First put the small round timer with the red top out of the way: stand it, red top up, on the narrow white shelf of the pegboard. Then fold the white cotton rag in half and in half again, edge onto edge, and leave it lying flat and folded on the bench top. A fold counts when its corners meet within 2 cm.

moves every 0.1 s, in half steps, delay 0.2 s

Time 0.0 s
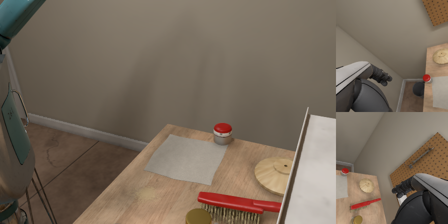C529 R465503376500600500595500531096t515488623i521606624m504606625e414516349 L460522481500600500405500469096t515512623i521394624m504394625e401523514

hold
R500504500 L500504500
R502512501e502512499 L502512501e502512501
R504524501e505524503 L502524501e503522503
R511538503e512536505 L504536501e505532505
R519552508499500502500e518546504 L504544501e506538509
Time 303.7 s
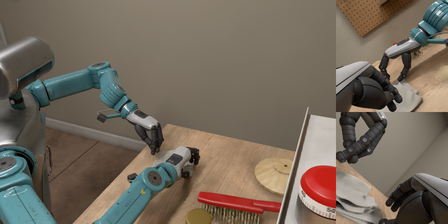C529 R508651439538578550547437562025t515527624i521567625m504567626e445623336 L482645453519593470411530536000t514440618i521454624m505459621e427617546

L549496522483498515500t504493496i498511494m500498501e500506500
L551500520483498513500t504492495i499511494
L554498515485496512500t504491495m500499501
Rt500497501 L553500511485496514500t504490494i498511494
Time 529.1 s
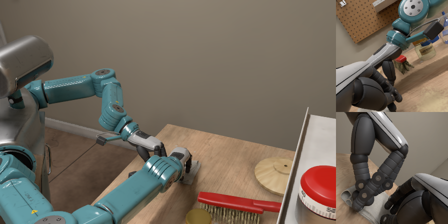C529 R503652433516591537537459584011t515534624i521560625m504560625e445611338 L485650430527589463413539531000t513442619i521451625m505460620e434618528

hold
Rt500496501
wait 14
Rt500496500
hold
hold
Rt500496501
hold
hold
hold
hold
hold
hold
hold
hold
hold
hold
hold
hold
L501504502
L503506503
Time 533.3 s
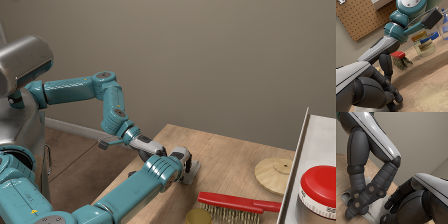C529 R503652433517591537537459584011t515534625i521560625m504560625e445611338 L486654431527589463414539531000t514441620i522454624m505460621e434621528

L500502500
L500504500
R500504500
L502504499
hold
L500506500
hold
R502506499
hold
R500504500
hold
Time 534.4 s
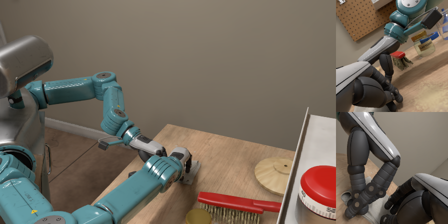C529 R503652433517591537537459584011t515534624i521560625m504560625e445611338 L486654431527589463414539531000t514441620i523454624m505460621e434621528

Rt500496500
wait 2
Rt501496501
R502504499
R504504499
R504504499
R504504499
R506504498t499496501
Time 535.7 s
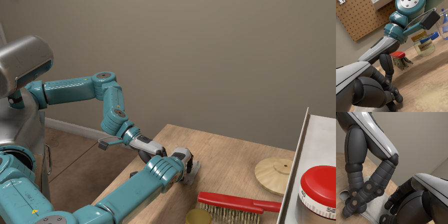C529 R504652433516591537537459584012t517533624i521560625m504560625e446611338 L486654431527589463414539531000t514441620i523454624m505460621e434621528

hold
Rt496497501
hold
Rt496498501
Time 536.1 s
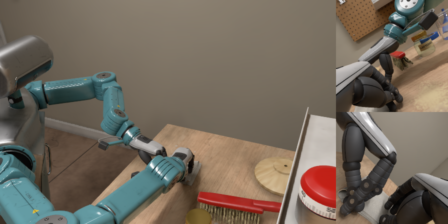C529 R505652433516591537537459583012t517533624i521560625m504560625e446612338 L486654431527589463414539531000t514441620i523454624m505460621e434621528

Rt495498501
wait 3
Rt495497500
hold
hold
R502504499
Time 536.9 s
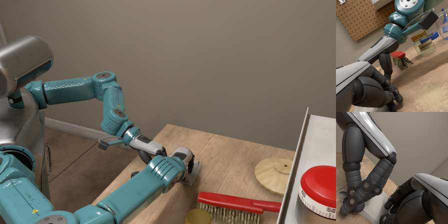C529 R505652433516591537537460583011t516534625i521560625m504560625e446612338 L486654431527589463414539531000t514441620i523454624m505460621e434621528

hold
Rt498496500
hold
hold
Rt499496501
Rt500496501
hold
Rt500496501
Rt500496501
Rt501496501
hold
hold
hold
hold
Rt501496501
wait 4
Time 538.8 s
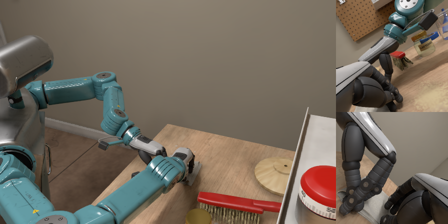C529 R505652433517591537537459583011t515533624i521560625m504560625e446612338 L486654431527589463414539531000t514441620i523454624m505460621e434621528

hold
Rt501497501
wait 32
Rt501497500
hold
hold
hold
hold
hold
Rt500498501
hold
R502504499
R504504499
R506504498
hold
R505504497
R505504497
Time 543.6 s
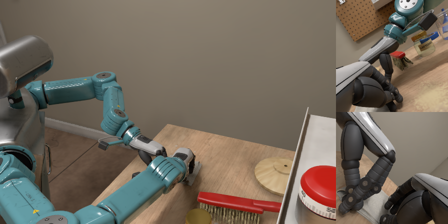C529 R505652433516591537537459584011t516534624i521560625m504560625e446612338 L486654431527589463414539531000t514441620i523454624m505460621e434621528

R505504497t498497501
R506502498
Rt497497501
Rt497497501
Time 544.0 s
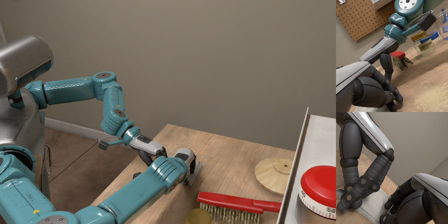C529 R506653432516591537537459583011t517534624i521560625m504560625e446612338 L486654431527589463414539531000t514441620i523454624m505460621e434621528

hold
Rt496497500
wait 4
Rt497497501
hold
hold
hold
Rt497496500
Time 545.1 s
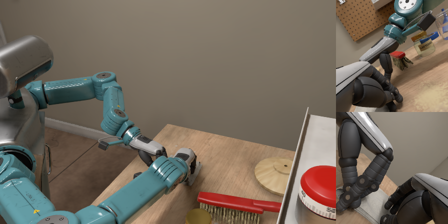C529 R506652432516591537537459583011t515533624i521560625m504560625e446612338 L486654431527589463414539531000t514441620i523454624m505460621e434621528

hold
hold
hold
Rt498497501
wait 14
Rt499497500
hold
hold
hold
hold
hold
hold
hold
hold
Rt498498501
hold
hold
hold
R502504499
hold
hold
hold
hold
hold
Rt498497500
hold
hold
hold
Rt498497501
hold
hold
hold
hold
hold
hold
hold
hold
hold
hold
hold
hold
R504504499
R505504497
R507502496
Rt497496500
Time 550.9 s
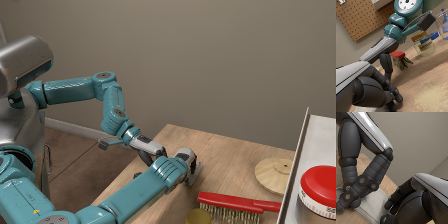C529 R506652432516591537537459584011t515534624i521560625m504560625e446612338 L486654431527589463414539531000t514441620i523454624m505460621e434621528

R506504498
R506504498
R506502498
R507502496
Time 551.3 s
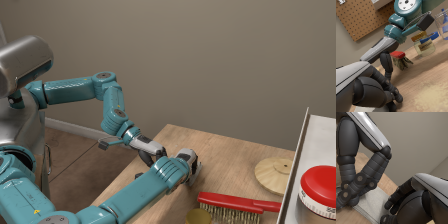C529 R507652432516591537537460584011t515534624i521560625m504560625e447612338 L486654431527589463414539531000t514441620i523454624m505460621e434621528

R507504496t498497501
hold
hold
hold
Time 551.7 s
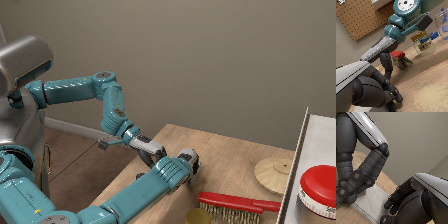C529 R508652431516591537537459584011t515533624i521560625m504560625e447612339 L486654431527589463414539531000t514441620i523454624m505460621e434621528

hold
hold
hold
Rt498497501
hold
hold
hold
Rt498496501
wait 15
Rt498495500
hold
hold
hold
hold
Rt499496501
hold
hold
hold
Rt498497502
hold
hold
hold
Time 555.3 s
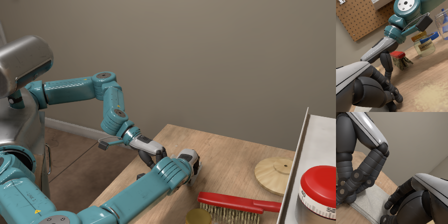C529 R508652431516591537537459584011t515533624i521560625m504560625e447612339 L486654431527589463414539531000t514441620i523454624m505460621e434621528

hold
Rt498496500
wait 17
Rt497495500
hold
R502504499
Rt497496501
hold
hold
hold
hold
Rt498497501
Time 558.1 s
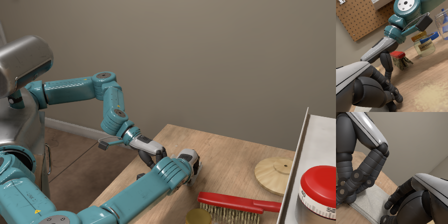C529 R508652431516591537537460584011t515533624i521560625m504560625e447612339 L486654431527589463414539531000t514441620i523454624m505460621e434621528

hold
L501502498
R502502499 L501496496
R502500499 L501488496
R502498501 L500478500
R501496502 L498470507
R500494500 L498466517
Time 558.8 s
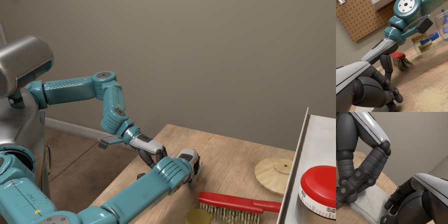C529 R509652431516591537537460584012t514533624i521560625m504560625e447612339 L486652430527589463413539531000t514441620i523454624m505460622e434620527

R498492499 L500464525
R500492500t501501500 L499468529e489474528
R500492500t502502499 L500472533
R500492500 L501476535t501516505i499496501m499490504
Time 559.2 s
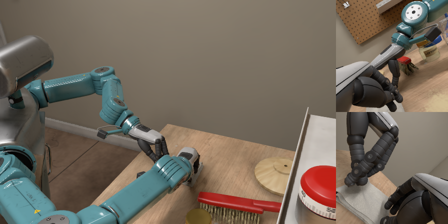C529 R508651431516591537537460584014t513531625i521560625m504560625e447612339 L486645434527589463413539531000t514441620i523454624m505460622e433616530

R500492500498502501500t501502500 L503480534501500502500
R502490499 L506486530504502507500
R502488499498502501500 L510488529507504511500t502511504i499500500m499491504
R504490499 L514490529507504511500t502510504i499501500m499492504
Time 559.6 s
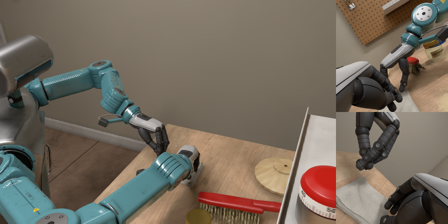C529 R508649431517592536538460584012t515533624i521560625m504560625e447611339 L486640441526589463413538532000t514442619i522453624m505460620e430612536

R506492500498502501500 L517492533507502511500t502509504
R506492498498502501500 L519492534507502511500
R505494497 L521492532507502511500t502510504i499500500
R505496497498502501500 L520494530507502511500
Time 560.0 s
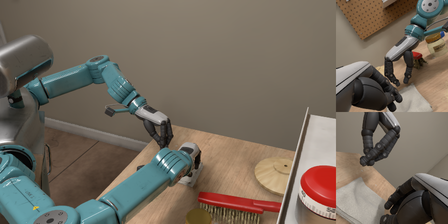C529 R509647431516592535539461583011t515533625i521560625m504560625e447610339 L489638448518593468411529536000t513442619i522452625m505460620e429608539

R506496498 L519494526506502509500e498486501
L516496521505502505500
R502496501 L510498514503502503500i499501499
L504498507
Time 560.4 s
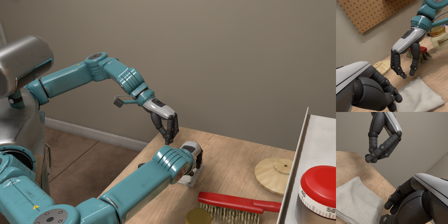C529 R510646430516593534540462583011t515534625i521560625m504560625e447609339 L493637454511595472410522538000t513442619i521452625m505460620e428605540

Lt502509504
Lt502508504i500501500
Lt502507503
Lt502508504
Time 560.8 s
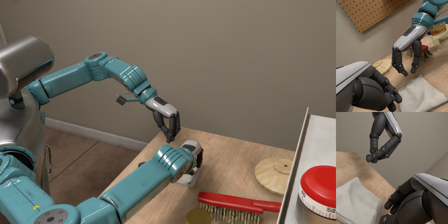C529 R511645430517593534540462583011t515534625i521560625m504560625e447609340 L494637456510596472410520539000t513442619i521453624m505460620e428605540

Lt502510504i499500500
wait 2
Lt502509504
Li499501500
hold
Lt502510504
Lt502511505i500501500m499491505
hold
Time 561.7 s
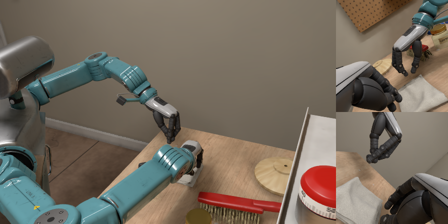C529 R511646430517593534540462583011t515534625i521560625m504560625e447609340 L494637456510596472410520539000t513443619i522450625m505460620e428605540

Lt502512505i499500500
Lt502514505i499499500m499490505
hold
Lt502511504i499501499m499491505
hold
Li499501499
hold
hold
hold
hold
hold
hold
hold
hold
hold
hold
hold
hold
hold
hold
hold
hold
hold
hold
hold
hold
hold
hold
hold
hold
hold
hold
hold
hold
hold
hold
hold
hold
Lt502510504
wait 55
Lt502509504i500501499
hold
Lt502510505
hold
Li499500500
Lt502512505
Li499500500m499490506
hold
Lm499490505
hold
hold
Lt502511504
Li499501499m499491505
hold
hold
hold
